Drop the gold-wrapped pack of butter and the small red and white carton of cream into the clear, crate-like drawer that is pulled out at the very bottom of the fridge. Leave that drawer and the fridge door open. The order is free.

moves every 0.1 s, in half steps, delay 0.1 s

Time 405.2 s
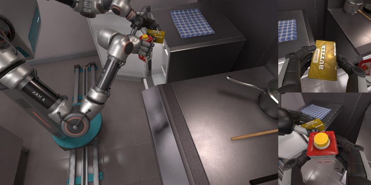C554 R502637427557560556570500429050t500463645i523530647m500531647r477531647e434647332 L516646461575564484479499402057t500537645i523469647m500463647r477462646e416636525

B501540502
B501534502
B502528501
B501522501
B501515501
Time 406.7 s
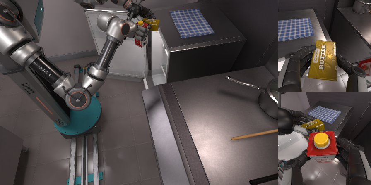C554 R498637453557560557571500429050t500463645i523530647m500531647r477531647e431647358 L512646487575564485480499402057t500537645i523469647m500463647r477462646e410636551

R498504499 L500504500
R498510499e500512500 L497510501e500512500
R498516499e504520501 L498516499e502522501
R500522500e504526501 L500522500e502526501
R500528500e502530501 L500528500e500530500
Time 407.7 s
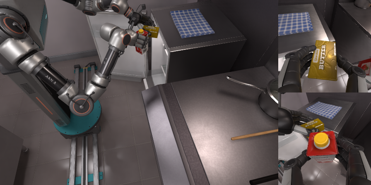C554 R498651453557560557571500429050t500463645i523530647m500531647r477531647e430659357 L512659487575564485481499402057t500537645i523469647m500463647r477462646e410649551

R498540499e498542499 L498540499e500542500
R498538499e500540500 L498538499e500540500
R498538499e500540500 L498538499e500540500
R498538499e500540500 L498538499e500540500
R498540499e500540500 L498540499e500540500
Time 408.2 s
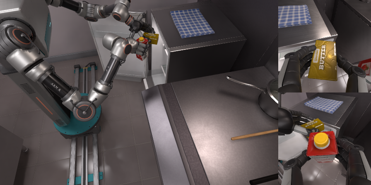C554 R498663453557559557571500429050t500463645i523530647m500531647r477531647e430671357 L512671487575564485480499402057t500537645i523469646m500463647r477462646e410661551

R500536500e502538501 L500538500e502538501
R500538500e502538501 L499538502e500538500
R498538499e500538500 L499536502e500540500
R498536499e502538501 L498536499e500540500
R498534499e502538501 L498536499e502538501
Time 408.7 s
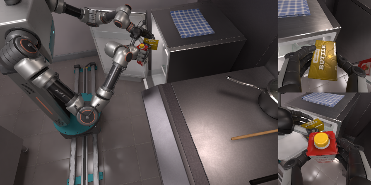C554 R498674453557560557571500429050t500463645i523530647m500531647r477531647e430682357 L512683487575564485481499402057t500537645i523469646m500463647r477462646e410672551

R498538499e500540500 L498538499e500540500
R500540500e500540500 L500538500e500540500
R500538500e502540501 L500538500e500540500
R498536499e502540501 L498536499e502540501
R498540499e500540500 L498540499e500542500
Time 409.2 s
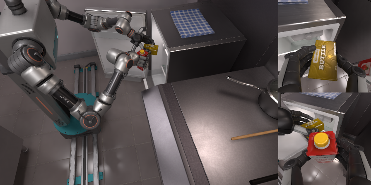C554 R498685453557560557571500429050t500463645i523530647m500531647r477531647e430693357 L512694487575564485480499402057t500537645i523469646m500463647r477462646e410683551

R498540499e500540500 L500540500e500540500
R500538500e502540501 L500538500e500540500
R500538500e502540501 L497540501e499540502
R498538499e500540500 L497538501e499540502
R498536499e500540500 L498536499e500540500
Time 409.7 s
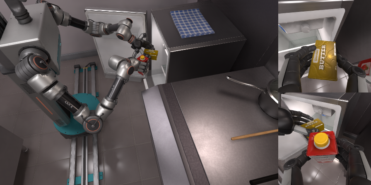C554 R498697453557560557571500429050t500463645i523530647m500531647r477531647e430705357 L512705487575564485480499402057t500537645i523469646m500463647r477462646e410695551

R498538499e500540500 L498538499e500540500
R500540500e500540500 L500540500e500540500
R500538500e502538501 L500538500e500540500
R498538499e502538501 L500538500e500540500
R498538499e500540500 L498538499e500540500
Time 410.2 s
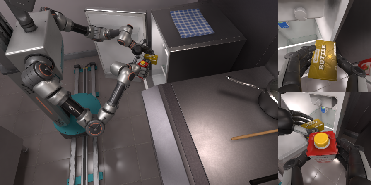C554 R498708453557560557571500429050t500463645i523530647m500531647r477531647e430716357 L512716487575564485480499402057t500537645i523469646m500463647r477462646e410706551

R498538499e500540500 L498538499e500540500
R500536500e502538501 L500536500e502538501
R500538500e502540501 L500538500e500538500
R498538499e500540500 L497538501e500540500
R498538499e500540500 L497538501e500540500
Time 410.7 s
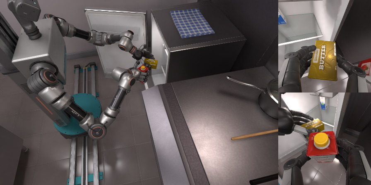C554 R498719453557560557571500429050t500463645i523530647m500531647r477531647e430727357 L512728487575564485480499402057t500537645i523469646m500463647r477462646e410717551

R498536499e502538501 L500538500e500540500
R500538500e500540500 L500538500e500540500
R500538500e502540501 L498536499e502538501
R498534499e502540501 L498534499e502538501
R498530499e504538501 L500530500e502538501
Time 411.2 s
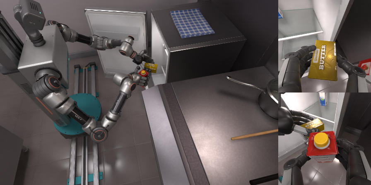C554 R498730453557560557571500429050t500463645i523530647m500531647r477531647e430739357 L512739487575564485481499402057t500537645i523469646m500463647r477462646e410728551

R500524500e506532502 L500524500e504534500
R500518500e504524501 L500520500e502524501
R498512499e500514500 L500512500e500514500
R498506499e498506499 L498506499
L498502499i500512498m500516497
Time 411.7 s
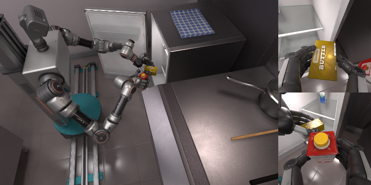C554 R498737453557559557571500429050t500463645i523530647m500531647r477531647e431746358 L512745487575564485480499402057t500537645i523469646m500463647r477462646e411736551

hold
hold
R500500500
R500506500t500522495i500486496m500486496r500486496e502506501 L500506500e499506502
R498514499e502516501 L500514500e499516502
R498520499e502522501 L498520499e500524500
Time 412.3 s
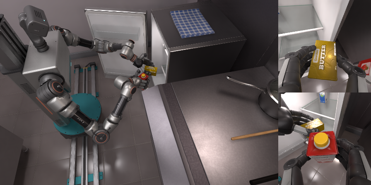C554 R498738453557560557571500429050t500463645i523530647m500530647r477531647e431747358 L512746487575564485480499402057t500537645i523469647m500463647r477462646e410737551

R500526500e502528501 L498526499e500528500
R500532500e502534501 L500534500e500534500
R500540500e500540500 L499540502e499540502
R498546499e496542499 L498546499e497544501
R498548499e494542498 L498548499e496544500
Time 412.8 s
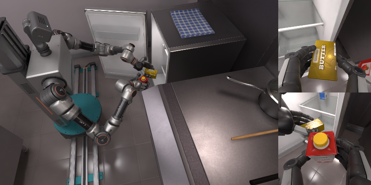C554 R498747453557560557571500429050t500462645i523529646m500530646r477530646e431756358 L512755487575564485481499402057t500537645i523469647m500463647r477462646e410745551

R500542500e498540499 L500542500e498540499
R500540500e500540500 L499540502e500540500
R498540499e500540500 L500538500e500540500
R498540499e500540500 L500538500e500540500
R498536499e502538501 L498536499e502538501
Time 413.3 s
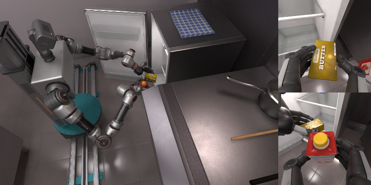C554 R498759453557560557571500429050t500462645i523529646m500530646r477530646e430768357 L512768487575564485480499402057t500537645i523469647m500463647r477462646e410757551

R500536500e502538501 L498538499e499540502
R500536500e502538501 L500536500e500540500
R498538499e500540500 L500538500e500540500
R498538499e500540500 L499538502e500540500
R500540500e500540500 L499540502e499540502
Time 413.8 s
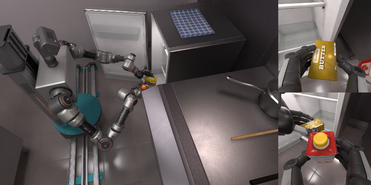C554 R497770453557560557571500429050t500462645i523529646m500530646r477530646e430779357 L512779487575564485480499402057t500537645i523469647m500463647r477462646e410768551

R500538500e500540500 L498540499e500540500
R500536500e502538501 L498538499e500540500
R498536499e502538501 L500536500e502538501
R498540499e500540500 L500538500e500540500
R500540500e500540500 L500538500e500540500
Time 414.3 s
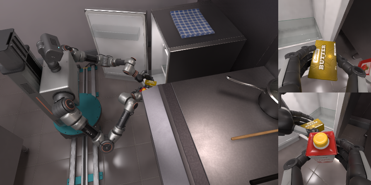C554 R497782453557560557571500429050t500462645i523529646m500530646r477530646e430790357 L512790487575564485481499402057t500537645i523469647m500463647r477462646e410779551

R500536500e502538501 L498536499e500538500
R498534499e502538501 L498536499e500538500
R498538499e500540500 L500538500e500540500
R500540500e500540500 L500540500e500540500
R500538500i500488497m500488497r500488497e502538501 L500538500e500540500
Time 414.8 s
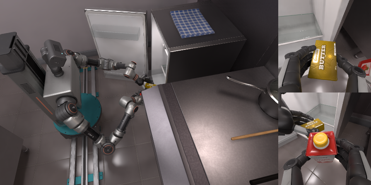C554 R497793453557560557571500429050t500462645i523529646m500530646r477530646e430801357 L512801487575564485480499402057t500537645i523469647m500463647r477462646e410791551

R500536500e502540501 L500538500e500540500
R500538500e500540500 L500538500e500540500
R500538500e500538500 L498536499e500538500
R498536499e500538500 L497534501e499538502
R498536499e500538500 L499538502e499538502
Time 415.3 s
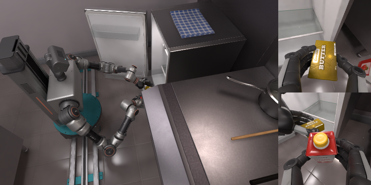C554 R498804453557559557571500429050t500463645i523529646m500530646r477530646e430812357 L512812487575564485480499402057t500537645i523469647m500463647r477462646e410802550

R500536500e500538500 L500538500e500538500
R500534500e502538501 L500536500e502538501
R500538500e500540500 L500538500e500540500
R500538500e500540500 L500538500e500540500
R498534499e503538499 L500534500e502538501
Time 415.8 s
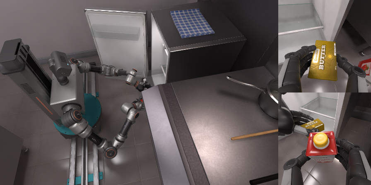C554 R498815453557559557571500429050t500463645i523529646m500530646r477530646e430823357 L512823487575564485480499402057t500537645i523469647m500463647r477462646e410813551

R498528499e506536500 L498526499e504536501
R500522500e506530502 L498520499e504530501
R500512500e501520503 L500514500e502518501
R500506500e500508500 L500506500e500508500
hold
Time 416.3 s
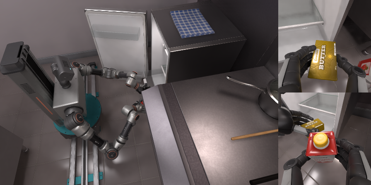C554 R498822453557559557571500429050t500463645i523529646m500530646r477530646e431832358 L512831487575564485481499402057t500537645i523469647m500463647r477462646e411821551

hold
L500500500
hold
hold
R516490525 L502498529500496500500
R534482552 L507496559499492502500
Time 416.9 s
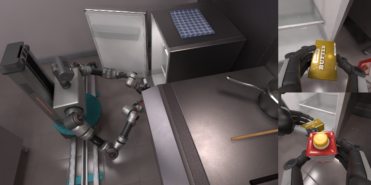C554 R498822453557560557571500429050t500463645i523529646m500530646r477530646e431832358 L512831488575564485481499402057t500537645i523469647m500463647r477462646e411821551

R544480569500502500500 L510496575500490504500
R548480574e542486580 L511496582501488503500
R551480578e538482583 L514498587501488503500
R553484578501502498500 L516500587500486504500
R553488578 L518502586500486504500e491492522
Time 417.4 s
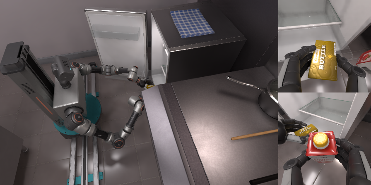C554 R511818473557560557570501429050t500463645i523529646m500530646r477530646e442828377 L515830510574567493491499400057t500537645i523469647m500463647r477462646e407818560

R554492577 L521504585499486504500
R556498577500502500500 L525508585501484503500
R557506575501504498500 L528512584501484503500
R556518571e511472573 L533520581500484504500
R556530567501502498500e513466561 L539528577500484504500
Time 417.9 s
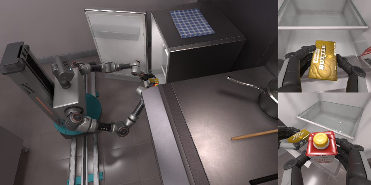C554 R527818495558560555569500427050t500463645i523529646m500530646r477530646e451819398 L522834534572570503506499400057t500537645i523469647m500463647r477462646e406815565

R550546558e517464545 L543540566501486503500
R546562548501502498500e510472540 L547550557501486503500
R538574534e506478530 L547560540501488503500e529486475
R528578522501502498500e501486524 L543564527502490501500e533478476
R522576511 L537564516502494501500e532476478
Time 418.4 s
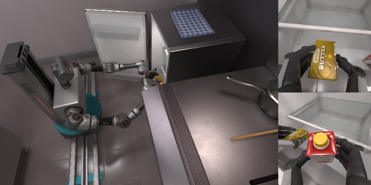C554 R540835509559559555568500427050t500463645i523530646m500530646r477530646e454810411 L535848550568572512518500402057t500537645i523469647m500463647r477462646e412811561

R513570505 L531558510500496500500e530480473
R508560501 L524552505e528484472
R504550501 L519544501e525484473
R503540499 L515534501e520488476
R503526499 L509526499e517496479
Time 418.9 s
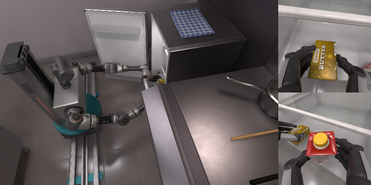C554 R543852510559559555568500426050t500463645i523529646m500530646r477530646e452810417 L542863553567573514521500402057t500537645i523469647m500463647r477462646e420806554

R500512500 L504512500
hold
hold
R501502498t500518496i500491498m500491498r500491498 Lt500484497i500509498m500512497r500507499
Rt500506499i500497499m500497499r500497499 L499504497499500502500t500495500i500503500m500504500r500502500
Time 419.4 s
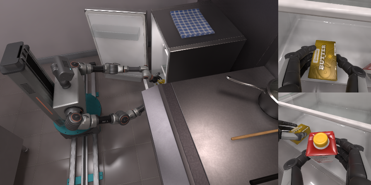C554 R543855510560559555568500426050t500463645i523530646m500530646r477530646e451810418 L543865553568572515521500402057t500537645i523469646m500463647r477462646e422805551

R499500497t500499500i500501500m500501500r500501500 Lt500501500i500499500m500499500r500499500
Rt500499500i500501500m500501500r500501500 L498500499t500501500m500499500r500498500
R498498499t500498500i500502500m500502500r500502500 L498496499t500502500i500498500m500498500r500498500
R496498499t500498500i500502500m500502500r500502500 Lt500502500i500496500m500498500r500498500
Rt500495500i500507500m500507500r500508500 L498498499t500505500i500492500m500494500r500495500
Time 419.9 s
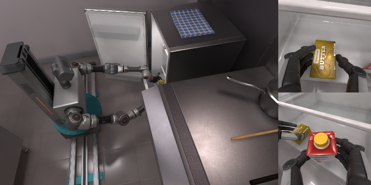C554 R543855510560559555568500426055t500460645i523532646m500532646r477532646e451811417 L543865552567572515521500402061t500540645i523468646m500461647r477460646e422805552

R497494497t500489500i500513500m500513500r500513500 L496494499t500511500i500485500m500490500r500489500
R491480490t500489500i500515500m500515500r500515500 L488480498t500512500i500484500m500489500r500488500
R483464483t500493500 L480460497r500492500
R474448477 L472440496m500496500r500497500
R470434473 L465426491500498500500
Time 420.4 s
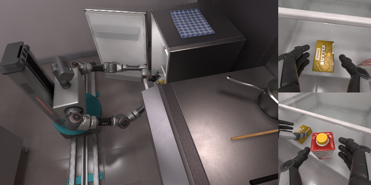C554 R540849507560559555567500426079t500450645i523547647m500547647r477547647e451814412 L539858552568572515521500402084t500551645i523451647m500450647r477449646e419806556

R466424472 L462418492
R463420468e503508458 L461414491499498502500
R461420468 L461412491499496502500
R458420469 L461412491499496502500
R458424469 L461416491499496502500e491482524
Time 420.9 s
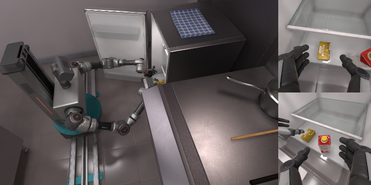C554 R529827498560559555567500426081t500450645i523548646m500548646r477548646e452817399 L528835549567572517524500403086t500552645i523449646m500449647r477449646e412803569

R458430469 L461422491499494502500
R457440473 L462434492499494502500
R458448475 L464442493500494500500
R464458477499502502500e501498485 L469452492500492500500
R469468481e499500491 L475462492499494502500
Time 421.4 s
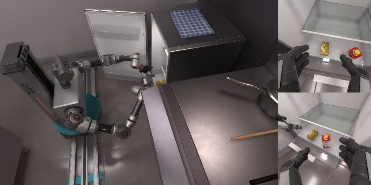C554 R518810490560559555567500426081t500450645i523548646m500548646r477548646e454815391 L518816547567572520529500404086t500552645i523449646m500449647r477449646e409798576

R480482490 L486480497499496502500
hold
L500500500
R500500500
hold
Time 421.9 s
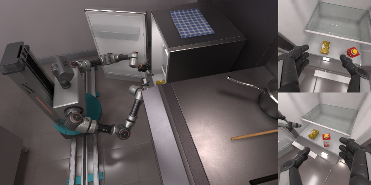C554 R514807488560559554567500426081t500450645i523548646m500548646r477548646e454815389 L515813546565572522532500405086t500552645i523449646m500449647r477449646e410796577

hold
hold
hold
hold
hold
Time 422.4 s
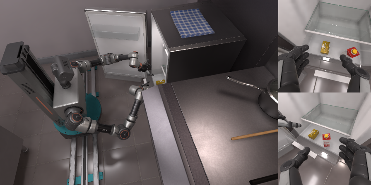C554 R514807488560559554567500426081t500450645i523548646m500548646r477548646e454815389 L515813546565572522532500405086t500552645i523449646m500449647r477449646e410796576

hold
hold
hold
hold
hold
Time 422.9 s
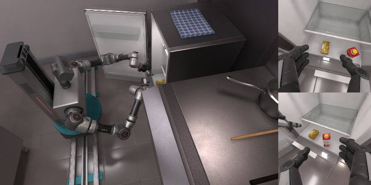C554 R514807488560559554567500426081t500450645i523548646m500548646r477548646e454815389 L515813546565572522532500405086t500552645i523449646m500449647r477449646e410796576

done
